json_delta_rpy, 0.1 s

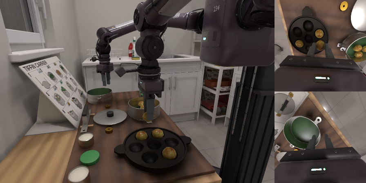R 625 -268 874, 0 0 -100, -43 -90 0, 30. L 396 197 892, 0 0 -100, 18 -98 0, 31. Base. Camera 428 645 1115, 1 -95 -31, -100 0 -2

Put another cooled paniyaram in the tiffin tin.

{"left": {"position": {"x": -13.1, "y": -21.8, "z": 2.8}, "rotation": {"roll": 0.1, "pitch": 0.3, "yaw": -5.6}, "grip": 0.27}}
